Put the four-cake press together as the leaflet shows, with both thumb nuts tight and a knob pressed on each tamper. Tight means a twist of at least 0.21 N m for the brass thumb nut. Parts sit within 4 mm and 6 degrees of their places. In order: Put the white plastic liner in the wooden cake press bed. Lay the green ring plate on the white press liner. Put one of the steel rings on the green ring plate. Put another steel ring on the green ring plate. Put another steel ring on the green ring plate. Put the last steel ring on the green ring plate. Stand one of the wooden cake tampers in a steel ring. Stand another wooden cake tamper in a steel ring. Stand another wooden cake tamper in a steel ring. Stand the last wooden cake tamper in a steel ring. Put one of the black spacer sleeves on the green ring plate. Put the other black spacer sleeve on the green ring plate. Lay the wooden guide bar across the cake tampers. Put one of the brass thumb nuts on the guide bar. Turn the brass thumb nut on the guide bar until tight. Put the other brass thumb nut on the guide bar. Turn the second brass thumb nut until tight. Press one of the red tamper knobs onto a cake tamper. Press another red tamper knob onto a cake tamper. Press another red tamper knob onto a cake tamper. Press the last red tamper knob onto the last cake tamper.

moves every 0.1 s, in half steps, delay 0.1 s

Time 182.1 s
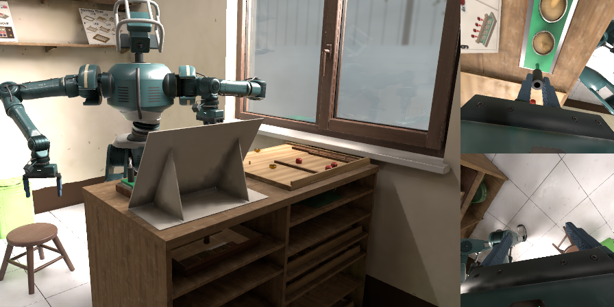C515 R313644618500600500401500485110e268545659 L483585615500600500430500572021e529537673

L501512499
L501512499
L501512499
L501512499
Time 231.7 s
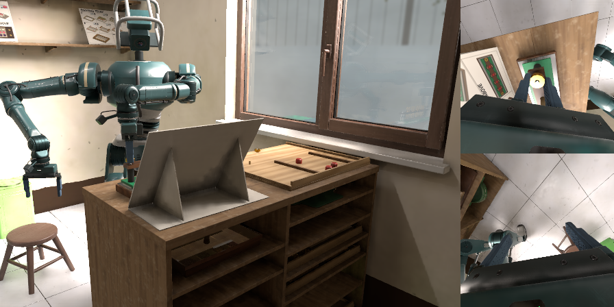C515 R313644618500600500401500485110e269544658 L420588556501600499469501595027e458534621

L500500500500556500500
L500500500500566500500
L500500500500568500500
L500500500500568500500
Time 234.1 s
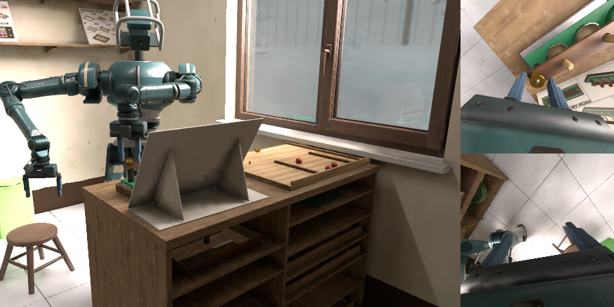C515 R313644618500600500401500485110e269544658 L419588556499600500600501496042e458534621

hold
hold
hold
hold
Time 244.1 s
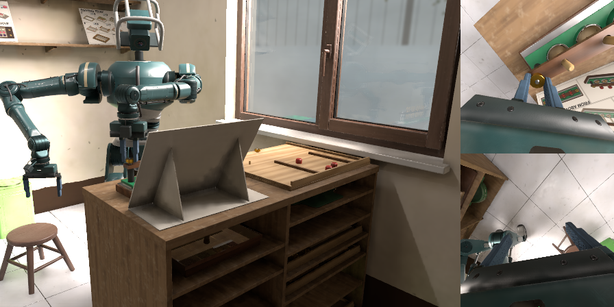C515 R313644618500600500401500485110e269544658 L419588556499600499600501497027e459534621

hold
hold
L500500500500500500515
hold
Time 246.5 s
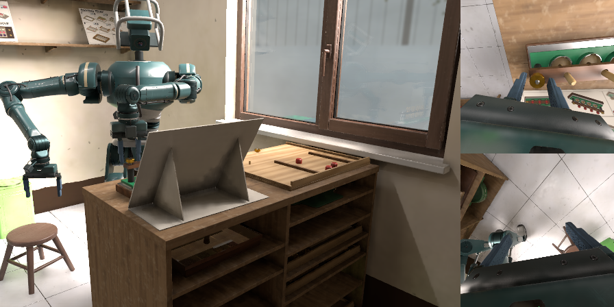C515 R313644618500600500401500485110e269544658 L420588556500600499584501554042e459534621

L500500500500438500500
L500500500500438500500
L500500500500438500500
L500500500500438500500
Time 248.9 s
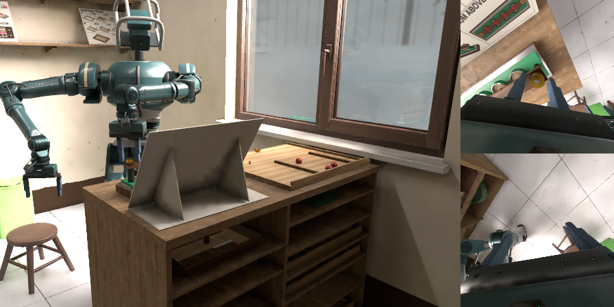C515 R313644618500600500401500485110e269544658 L420588556501600501400501504042e456534621

L501500501
hold
hold
hold
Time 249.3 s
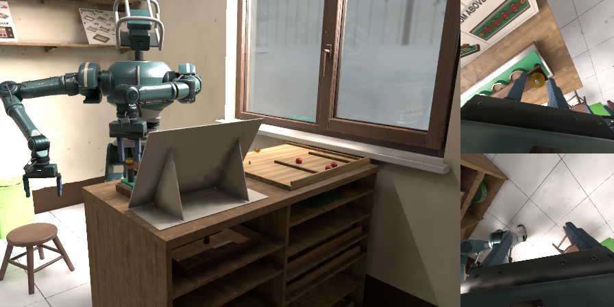C515 R313644618500600500401500485110e269544658 L420588556501600501400501504042e457534621

L500500500500500500497
hold
L500500500500500500497
hold
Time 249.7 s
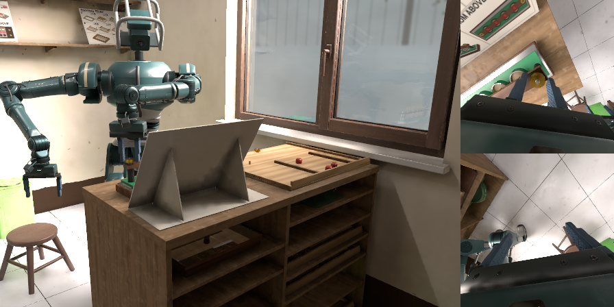C515 R313644618500600500401500485110e269544658 L420588556501600501400501504036e457534621

L500500500500500500497
hold
L500500500500500500497
hold
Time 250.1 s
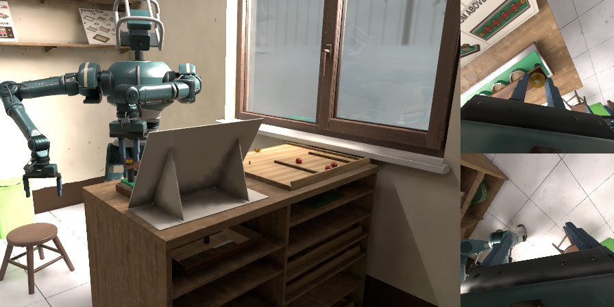C515 R313644618500600500401500485110e269544658 L420588556501600501400501504033e457534621

L500500500500500500497
hold
L501500499500500500497
hold
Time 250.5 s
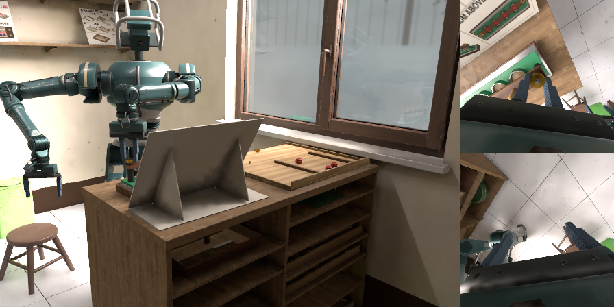C515 R313644618500600500401500485110e269544658 L420588556501600501400501504028e457534621

L501500499500500500497
hold
L500500500
hold
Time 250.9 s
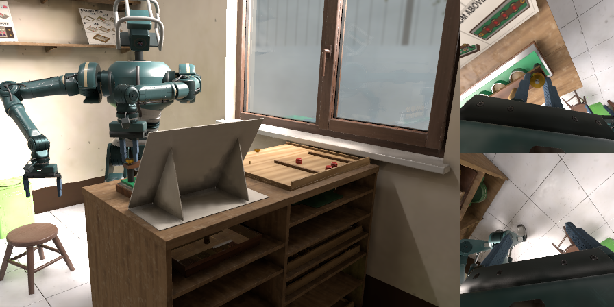C515 R313644618500600500401500485110e269544658 L420588556501600501400501504027e457534621

L500500500500500500497
hold
hold
hold
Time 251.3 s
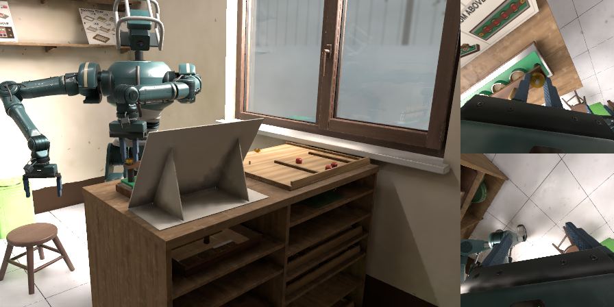C515 R313644618500600500401500485110e269544658 L420588556501600501400501504027e457534621

hold
hold
hold
hold
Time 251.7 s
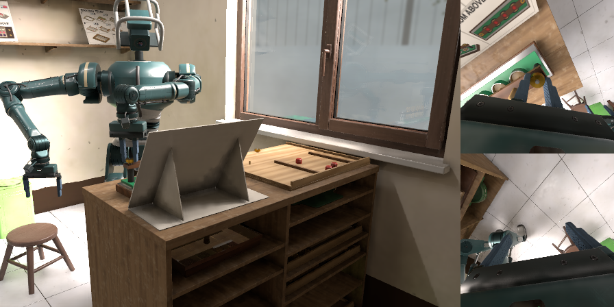C515 R313644618500600500401500485110e269544658 L420588556501600501400501504027e457534621

hold
hold
hold
hold
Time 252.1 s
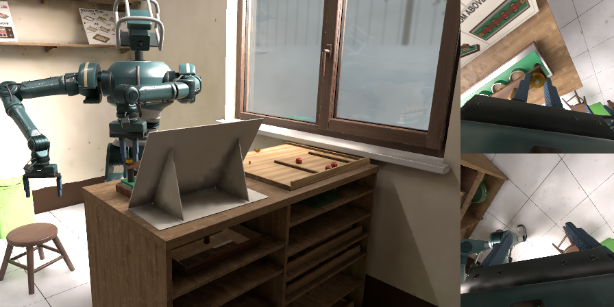C515 R313644618500600500401500485110e269544658 L420588556501600501400501504027e457534621

hold
L500500500500508500500
L500500500500536500500
L500500500500564500500
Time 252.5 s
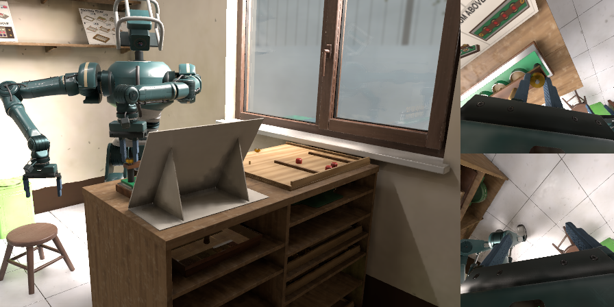C515 R313644618500600500401500485110e269544658 L420588556501600501400501510027e457534621

L501500499500578500500
L501500499500580500500
L501500499500580500500
L500500500500580500500
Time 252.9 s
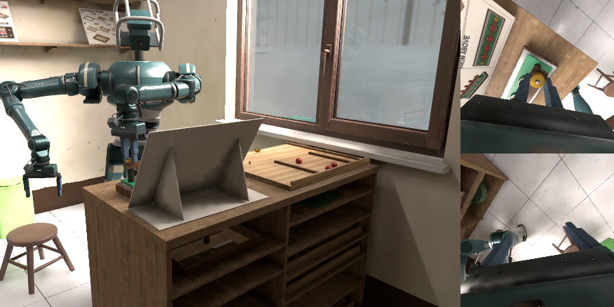C515 R313644618500600500401500485110e269544658 L420588556502600500417501556027e457534621

L500500500500580500500
L500500500500580500500
L500500500500580500500
L500500500500580500500
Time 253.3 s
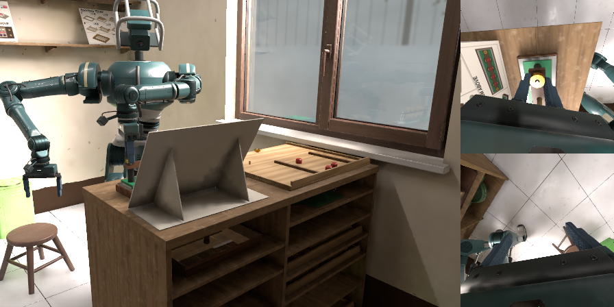C515 R313644618500600500401500485110e269544658 L420588556501600499470501595027e458533621

L500500500500580500500
L500500500500580500500
L500500500500580500500
L500500500500580500500
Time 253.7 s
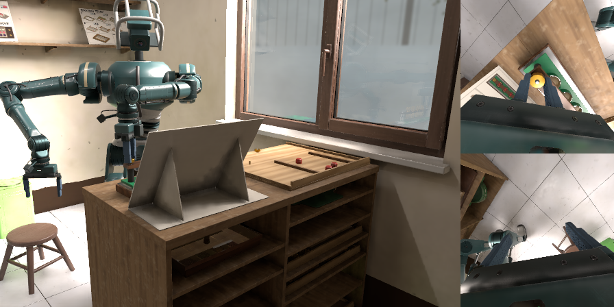C515 R313644618500600500401500485110e269544658 L420588555501600499529501596027e459533621

L500500500500580500500
L500500500500580500500
L500500500500580500500
L500500500500580500500
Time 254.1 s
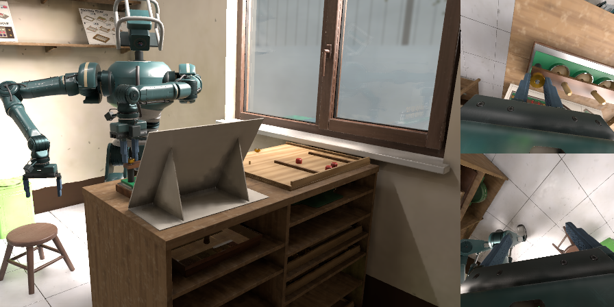C515 R313644618500600500401500485110e269544658 L420588555500600498578501563027e459533621

L500500500500580500500
L500500500501580499500
L500500500501574499500
L500500500500544500500
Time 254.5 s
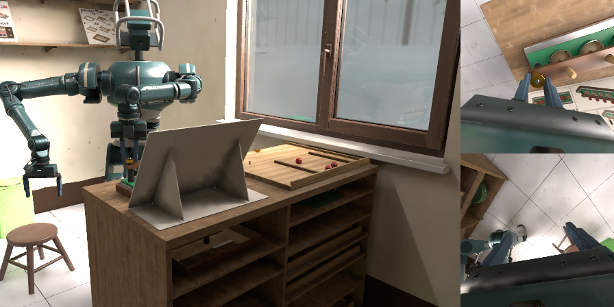C515 R313644618500600500401500485110e269544658 L419588555499600499599501516027e459534621

L500500500500514500500
hold
hold
L500500500500500500515
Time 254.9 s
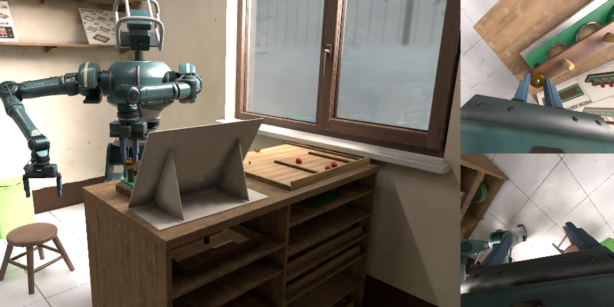C515 R313644618500600500401500485110e269544658 L419588556499600499600501496027e458534621

hold
hold
hold
hold
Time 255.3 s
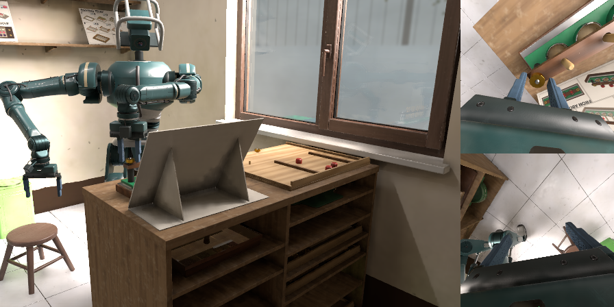C515 R313644618500600500401500485110e269544658 L419588556499600499600501496042e458534621

hold
hold
hold
hold
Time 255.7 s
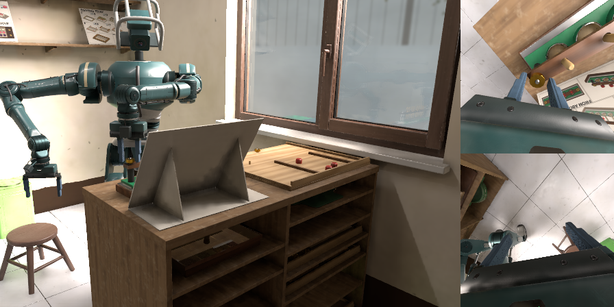C515 R313644618500600500401500485110e269544658 L419588556499600499600501496042e458534621

hold
hold
hold
hold
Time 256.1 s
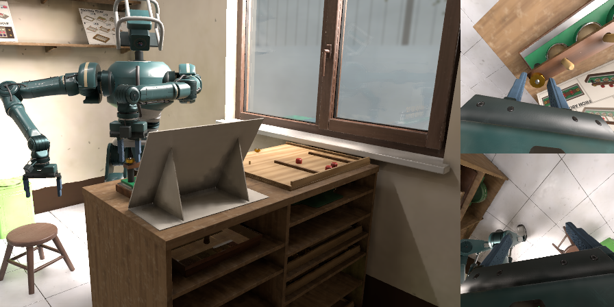C515 R313644618500600500401500485110e269544658 L419588556499600499600501496042e458534621

hold
L500500500500494500500
L500500500500472500500
L500500500500450500500
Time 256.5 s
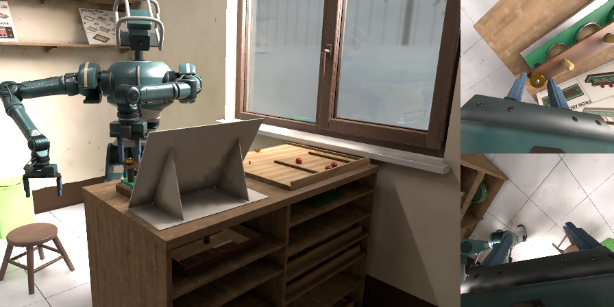C515 R313644618500600500401500485110e269544658 L419588555499600499600501501042e458534621

L500500500500440500500
L500500500500438500500
L500500500500438500500
L500500500500438500500
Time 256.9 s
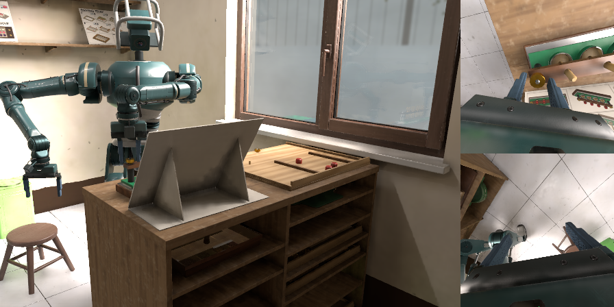C515 R313644618500600500401500485110e269544658 L419588555500600499592501538042e458533621

L501500501500438500500
L501500501500438500500
L500500500500438500500
L500500500500438500500
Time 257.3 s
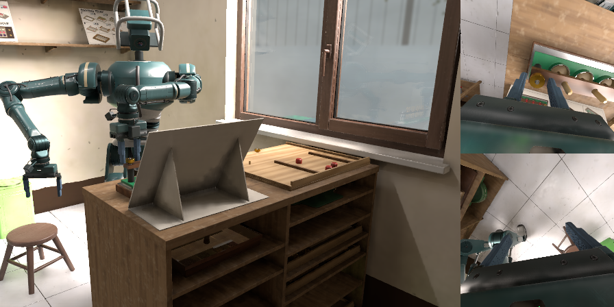C515 R313644618500600500401500485110e269544658 L420588555500600499565501576042e458533621

L499500501500438500500
L500500500500438500500
L500500500500438500500
L500500500500438500500
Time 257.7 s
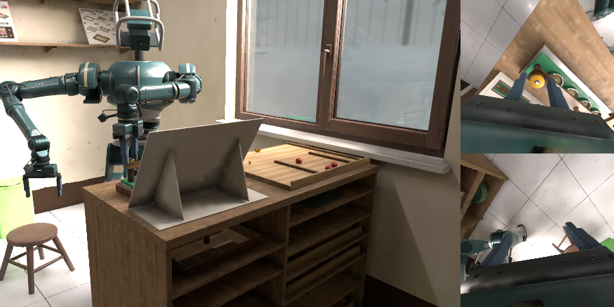C515 R313644618500600500401500485110e269544658 L420588555500600499524501597042e458533621

L500500500500438500500
L500500500500438500500
L500500500500438500500
L500500500500438500500
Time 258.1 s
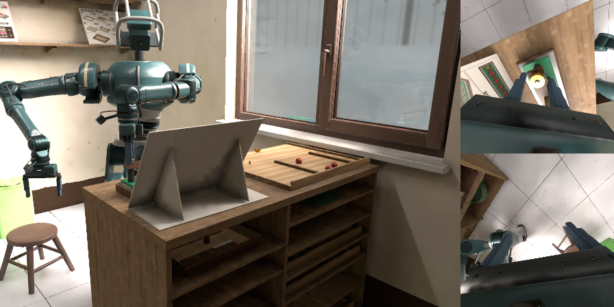C515 R313644618500600500401500485110e269544658 L420588556501600500472501596042e457533621

L500500500499438499500
L500500500499438499500
L499500499500438500500
L500500500500438500500
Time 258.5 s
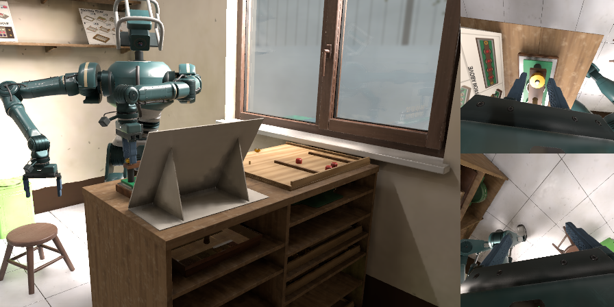C515 R313644618500600500401500485110e269544658 L420588556502600500432501573042e457533621

L499500501500438500500
L500500500500438500500
L500500500500438500500
L500500500500440500500
